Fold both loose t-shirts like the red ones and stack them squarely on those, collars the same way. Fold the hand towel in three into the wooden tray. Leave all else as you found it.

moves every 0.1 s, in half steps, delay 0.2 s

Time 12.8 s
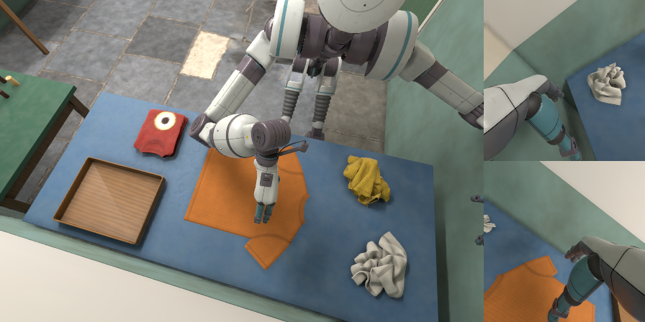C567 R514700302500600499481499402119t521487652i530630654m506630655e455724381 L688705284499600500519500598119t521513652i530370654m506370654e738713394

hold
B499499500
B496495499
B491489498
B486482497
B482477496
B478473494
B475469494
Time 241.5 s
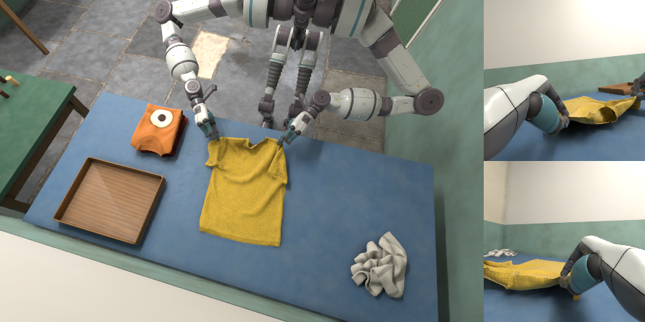C567 R464747387550562440484438423000t521551651i525569653m509555579e402714545 L537746379437567460517562577000t518450652i525434653m509444578e691724416

R505526528 L507528532500500500500
R503522524 L505526530
R503514516 L503514518
hold
hold
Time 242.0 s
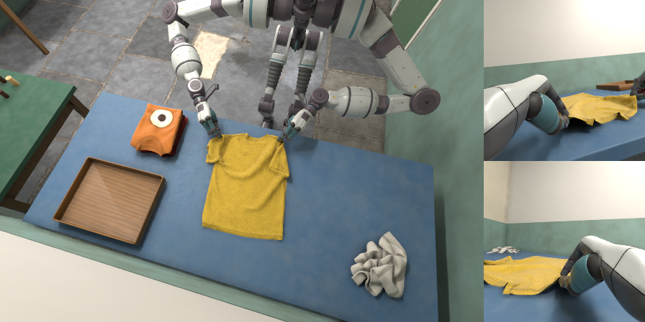C567 R465752394550562440484438423000t521551651i525569653m509555579e407719553 L538752387437567460516562577000t519450652i525434653m509444578e692728421

hold
hold
hold
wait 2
R500498500504500498500t503518493 L502500500506506500500t505481493i503519492m500500501
R500496502510500496500t502510496i502488496m500500502 L502498500512510500500t505488496i502511495m500500502
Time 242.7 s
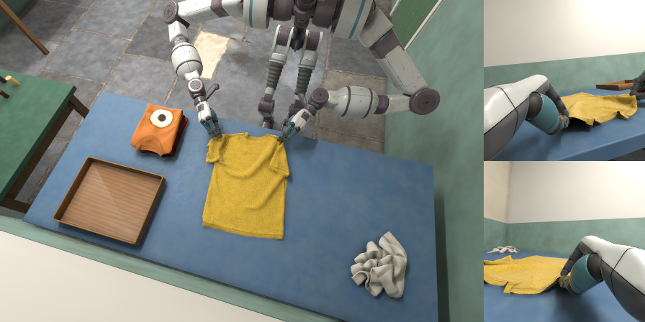C567 R466753394550562440484438423000t521551651i525569653m509555579e407719553 L538752386437567460516562577000t519450652i525434653m509444578e692728421

R500494502512500498500t501496500i500501500m500499505 L504494498514514502500t504502500i500497500m500502508
R500494502514500498500t500492502i499505502m500499512 L502494500514514502500t503505501i499494501m500502512
R500494502514500498500t501488502i499510502 L504494500514514502500t503510502i498490502m500501510
R500494504514500496500t501492502i499507502 L502494500516514503500t502508502m500500507
R498494504512500496500t500493500i499505500m500500504 L506494498516514501500t500507501i499493501
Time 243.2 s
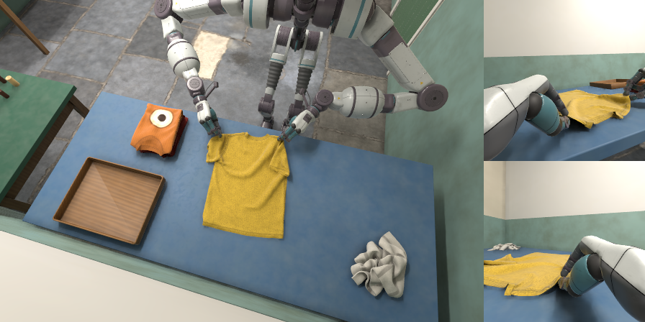C567 R466752395552567447483447417000t521544653i524573655m509554589e399705547 L539751387433569474524553581000t521455652i524428654m509446590e697721420

R498492506512500498500t500500499i500499500 L506492498514514498500t500501500i500499500
R500490506512500498500t500497500i500502500 L508492500512514498500t500503500i500498500
R500490506514500498500t500499500i500500499 L506492500514516498500t500500499i500501500e514452490
R500490506514500498500t500496500i499504499 L506494498514516496500t500504500i500497500
R498490504512500498500t500493500i499507499 L506492496512514496500t500506500i499494499
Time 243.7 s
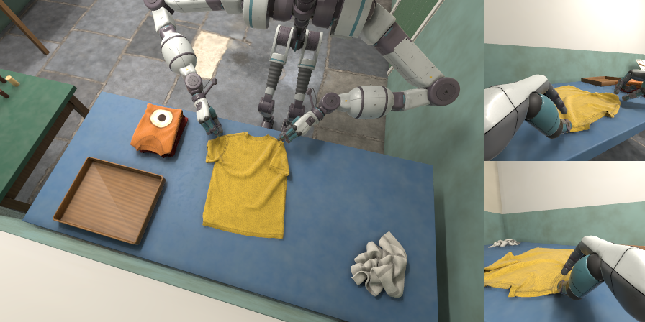C567 R465750396554571454481457412007t521538653i524578655m509554593e393689542 L540749388431572491534543584007t521461653i524423655m509446593e701711419

R498494504508500498500t500490500i499510500 L504496500508508498500t500510500i499490499
Rt500489500i499511500 L502496500504504500500t500511500i498489499
Rt500489500i498511500 Lt500512500i498488500
Rt500491500i499509500 Lt500510500i499490500
hold
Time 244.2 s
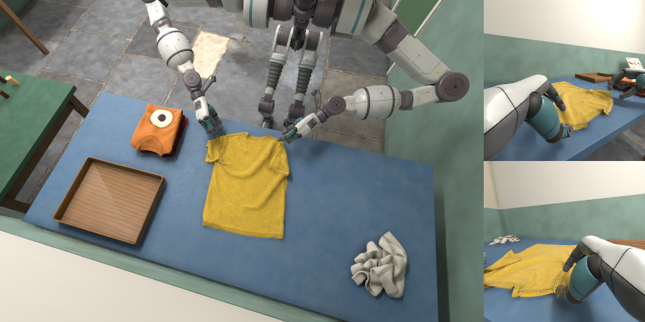C567 R465749397554573459481463409026t521526653i522590654m509554593e392680538 L541748388432573500540537584025t521473653i522410654m509446593e702705418

R500498498 L502498500500502500500
R500486500504500502500 L506488496502506498500
R500474502508502504500 L512478490506512496500
R500466502510502504500 L516470487508516494500
R500466502510502504500 L521468485508516494500
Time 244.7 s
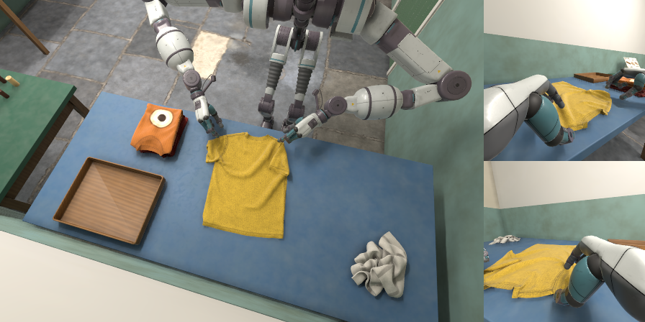C567 R465746397553575460481465408034t521520653i522596654m509554593e391675537 L542746388433574504544536582034t521480653i521404654m509446593e704701417

R498464502510502506500e499414474 L521466485508518494500
R500464502512502506500e501408472 L521464485510516494500i500501500
R502464500512502506500e505404466 L523462481508512494500
R502466498510500506500t500501500i500499500 L525464477506504492500t500498500i500502500
R508466494508498506500 L525464469504496490500t500496500i500502500
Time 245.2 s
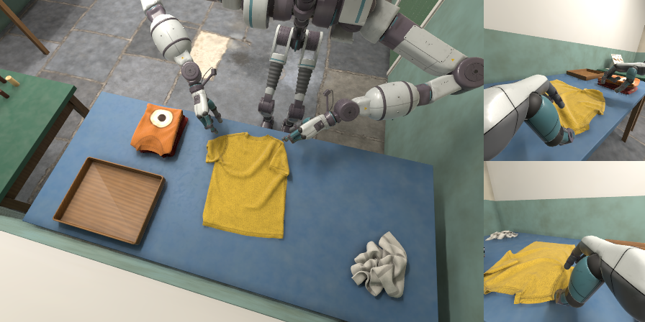C567 R465738398549581466480473406034t521520653i522596654m509554593e391653530 L547738384438576518556527578034t521480653i522404654m509446593e707683416

R514464488508498506500t500503500i500498500 L525464461502492490500t500493500i500505500m500500497
R523466483508496508500 L528464449500488490500t500498500i500502500m500500501
R529468477508496508500t501507500i501495500m500500498 L528464439498486490500t500497500i500504500m499500500
R535470471506496506500t500502500i500498500m499500500 L526468431498486490500t500501500i500501500m500500502
R539474469506496506500t500504500i500496500m500500499 L524470429500486488500t500498500i500503500m500499500
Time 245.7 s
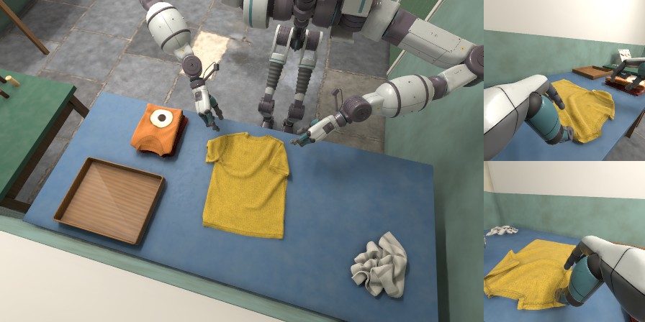C567 R469729395544586473484478404030t521524653i522593654m509554593e394632517 L554729373443580515552522583028t521475653i522408654m509446592e709674417

R539480469506496506500t501509499i501490499m500500497 L522476429500486488500t500499500i500501500m500499501
R539486471506496506500t500499500i499500500m500500501 L518482431500486490500t500498500i500502500m500499500
R537492473506496506500t500502500i500497500m500500501 L514490430498486490500t501494499i501506499m500500497
R535496473506496504500t499497501i499503501e532454431 L510492434498484488500t500499500i500501500m500501500
R533498473506496504500e532460435 L506494434500484488500t500497500i500503500m500500499
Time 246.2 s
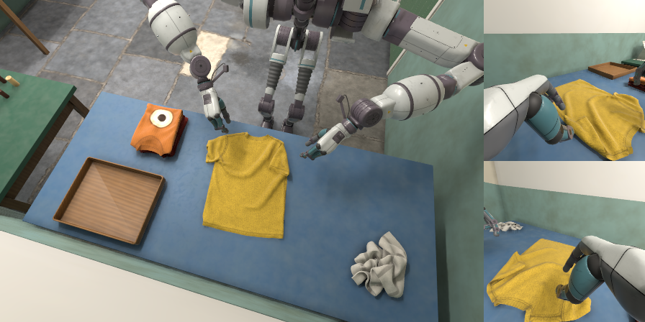C567 R478725388540589480489483402023t522528653i522588654m509554592e401617499 L560723355448585509544517588024t522473653i522412654m509445592e706670414

R533500473504496504500t500501500i500499500e532466439 L506496434500484488500t499501501i499498501m500500502
R533500473504496504500t500500499i500499500e532472441 L504498434500484490500t500498500i500502500m500499500e473486467
R533498473504496504500t500501500 L502498436500484490500t499500500i500500501m500500501
R531498475504496504500 L500496436500486490500i500500499m500500501
R531500475504496504500i500498499 L502498438500486490500t500501500i500499500
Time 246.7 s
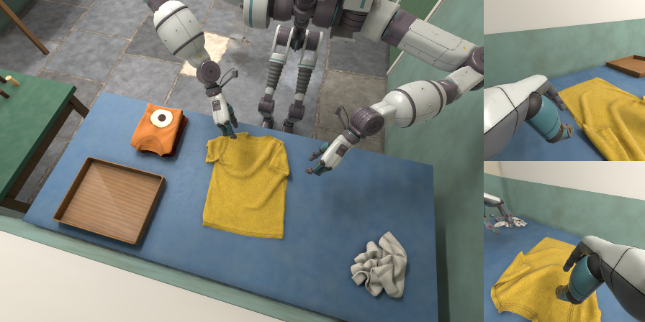C567 R487725381537592485493487401022t522528653i522588655m509554592e410608483 L561722338456590504533512594021t522471653i522413655m509446592e700667407

R529500475504496504500i500499500 L502498440498486490500
R529498477504496502500i500499500 L502500444498488490500t500499500
R525498479504498502500 L502498448500488490500t500496499i500504499m500500499e469488471
R523500483502498502500 L499498456500490492500t500499500i500501500m499500500e473486475
R514500490502498502500e511496482 L499498474
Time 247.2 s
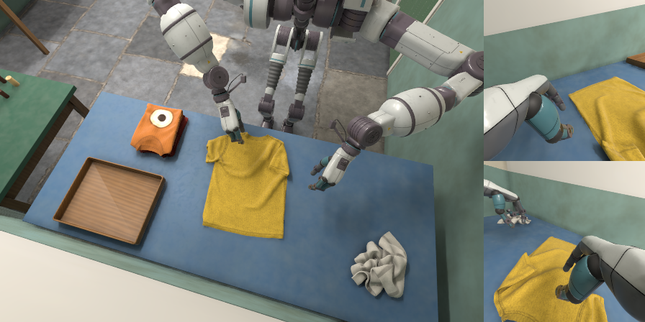C567 R494725375535593490496491401022t522529654i522587655m509554592e419602471 L562722323463593500523509597021t521470653i522413655m509446593e693666399

Re500502494 L500500492m500500501
L500496500498498500500t500501500
L502500502
hold
hold
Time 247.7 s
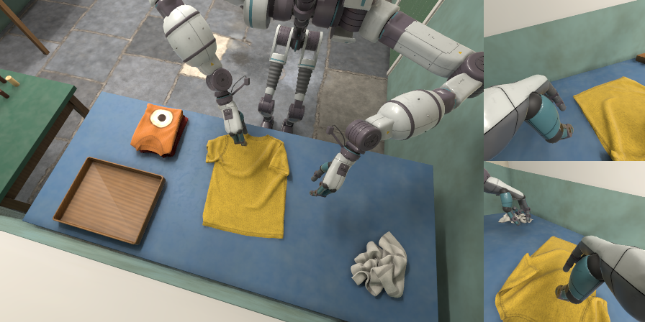C567 R496725374534594491497492400022t522529654i522587655m509554592e421601469 L562722320465594499520509598021t521471653i522413655m509446593e691664397

hold
hold
R496498500
R494498500498500500500
R488496500498502500500
R484494501498502502500
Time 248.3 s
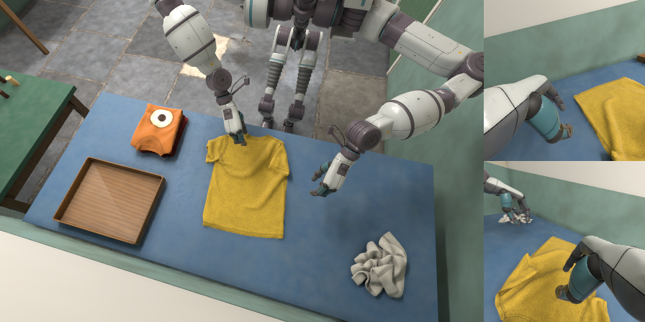C567 R495724374534594491497491400022t522529654i522587655m509554592e420601470 L562722320465594499520509598021t521471653i522413655m509446593e691664397

R480490501498502502500
R478490503498502502500
R472488503498504502500
R468486503496504502500
R464484505496504502500e483502537
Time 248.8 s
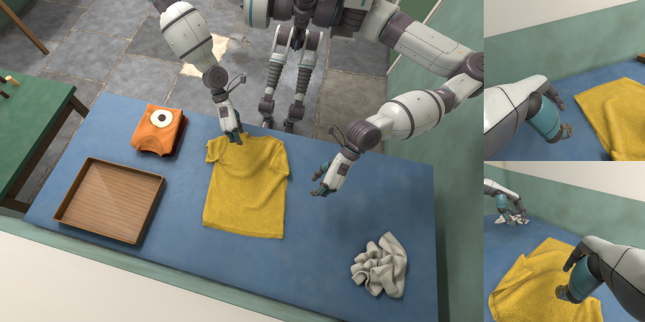C567 R490722375533594488495489401022t522529654i522587655m509554592e418600474 L562722320465594499520509598021t521471653i522413655m509446593e691664397

R460484507496504502500e481504541
R458482507496504502500e483502543
R458482509496504502500e482504545
R456480509494504502500
R454480510494506502500
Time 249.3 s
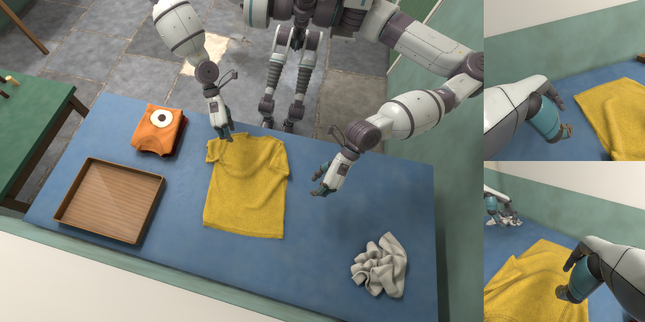C567 R480718376531594483492485401022t522529654i522587655m509554592e414601485 L562722320465594499520509598021t521471653i522413655m509446593e691664397

R451480514494506502500e482508555
R451480516494506502500e480512559
R453482516494504502500e478518561
R453482516494504502500e480520561
R455484519494504500500e480524561
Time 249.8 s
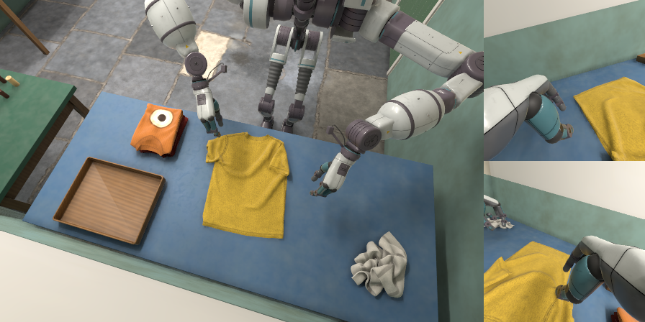C567 R468713379529593476488479403022t522529654i522587655m509554592e408605500 L562722320465593499520509598021t521471653i522413655m509446593e691664397

R457484519494506500500e480528561
R459486521492504498500e480532563
R463488521492504498500e478540563
R467490521492502498500e478546561
R473494519492502498500e478552557
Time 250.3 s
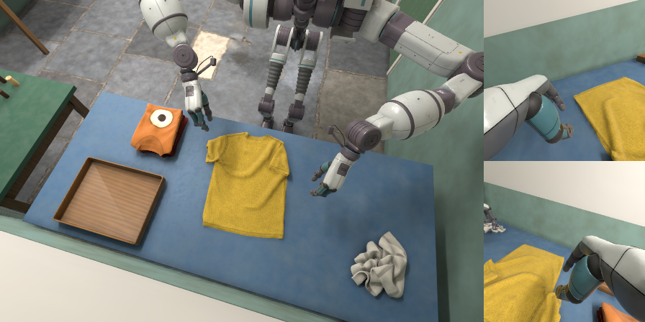C567 R457709384529591469484473405022t522529654i522587655m509554592e403613517 L562722320465593499520509598021t521471653i522413655m509446593e691664397

R477496517492500496500e480556553
R483496515492500496500e480558551
R487498516492498496500e480564549
R492500514490498496500e480572547
R496504510490498494500e483574539
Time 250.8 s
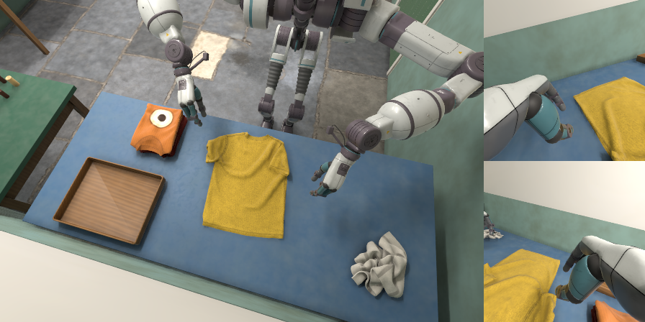C567 R452707388532587463483467407022t522529654i522587655m509554592e397627531 L562722320465593499520509598021t521471653i522413655m509446593e691664397

R500504504490498494500e485576528
R504506500492496494500e485578522
R504508496492496496500e485582518
R504514492492498496500e488584508
R500518486494500496500e488582502
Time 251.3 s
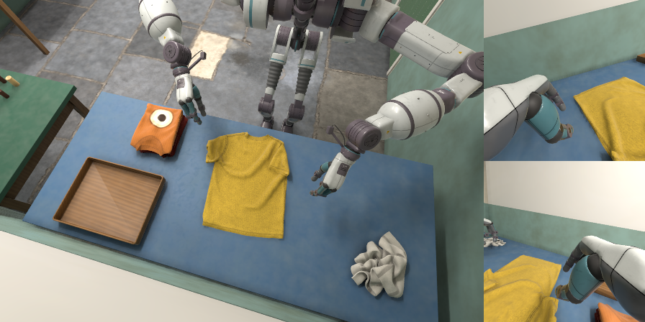C567 R452708389537582457483460410022t522529654i522587655m509554592e393647538 L562722320465594499520509598021t521471653i522413655m509446593e691664397

R499522480496500496500e488584498
R499526476498500496500e490582490
R501530474500500496500
R507532470500498496500
R515528466500496498500e495572466
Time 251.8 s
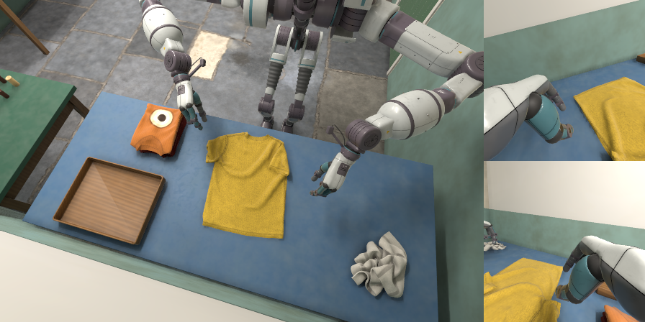C567 R452714384540580455482458411022t522529654i522587655m509554592e391668537 L562722320465594499520509598021t521471653i522413655m509446593e691665397

R525532465502494498500e497570456
R535530459502492500500e498566446
R543534457502490500500e500566440
R547526462502488502500e502552440
R553524462502486502500e504548434
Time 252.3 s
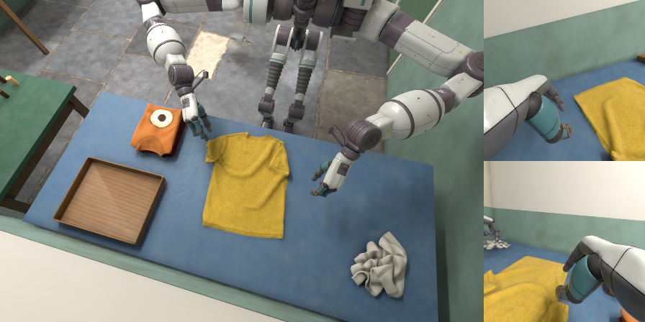C567 R459721375544579458487460409022t522529654i522587655m509554592e390685525 L562722320465594499520509598021t521471653i522413655m509446593e691664397

R561520462502486504500e504542432
R565520462504484506500e506536426
R569516462502482506500e509530424
R571512464502480506500e511522422
R573512468502480508500e511514422
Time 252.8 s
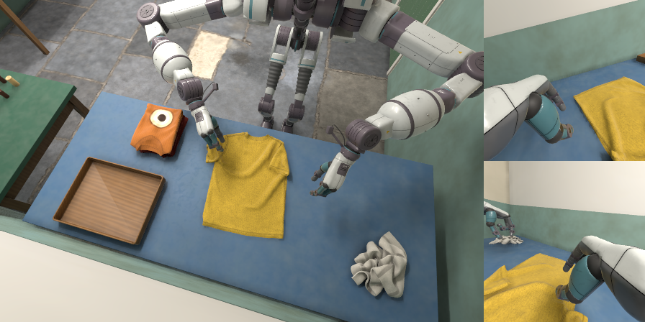C567 R475727365546582467501462408022t522529654i522587655m509554592e391695507 L562722320465594499520509598021t521471653i522413655m509446593e691664397

R575508470502478510500e513508418
R577508473502478510500e515504418
R577504475502478512500e517498419
R575504476502478512500e519492419
R573504480502476514500e519486421
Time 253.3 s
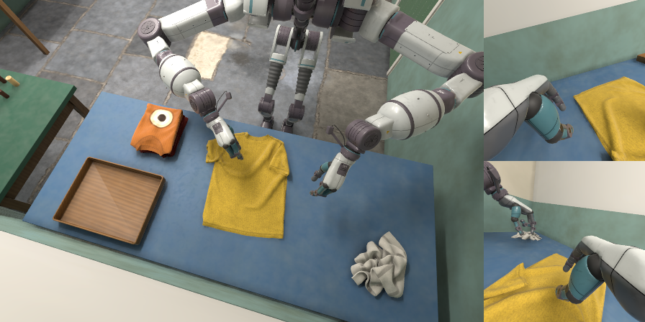C567 R494730358544587477522464409022t522529654i522587655m509554592e395697486 L562722320465594499520509598021t521471653i522413655m509446593e691664397

R571502482500476514500e521482425
R568500486499478516500e522480427
R562500488499478516500e522472429
R558502490499478516500e522468433
R554500492499478516500e524466437
